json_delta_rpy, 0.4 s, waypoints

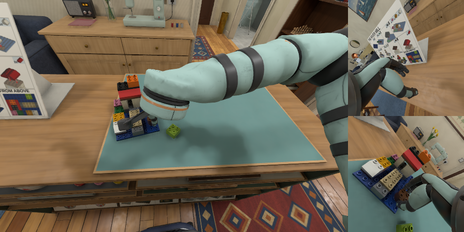R 497 5 40, 1 2 -100, 98 20 1, 25, tips 12 19 104, 18 58 105, 3 56 105. L 437 322 151, 0 0 -100, -77 -64 0, 44, tips 12 -11 104, 18 -67 105, 3 -67 105. Base. Head -9 32. Camera 251 -12 346, 63 -13 -77, -14 -99 5

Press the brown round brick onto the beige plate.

{"right": {"position": {"x": 0.8, "y": -0.1, "z": -5.3}, "rotation": {"roll": 0.4, "pitch": -0.5, "yaw": 0.5}, "grip": 0.13, "thumb": {"thumb_x": 1.0, "thumb_y": 13.5, "thumb_z": -3.0}, "index": {"index_x": -0.5, "index_y": -9.1, "index_z": -2.2}, "middle": {"middle_x": 0.3, "middle_y": -4.6, "middle_z": -1.4}}, "left": {"position": {"x": 0.1, "y": 0.1, "z": 0.0}, "rotation": {"roll": 0.1, "pitch": 0.0, "yaw": 0.0}, "thumb": {"thumb_x": 0.1, "thumb_y": -0.1, "thumb_z": 0.0}, "index": {"index_x": 0.0, "index_y": -0.2, "index_z": 0.0}, "middle": {"middle_x": 0.0, "middle_y": -0.1, "middle_z": 0.0}}, "base": {"forward": 0.0, "left": -0.2, "turn_left": 0.0}}
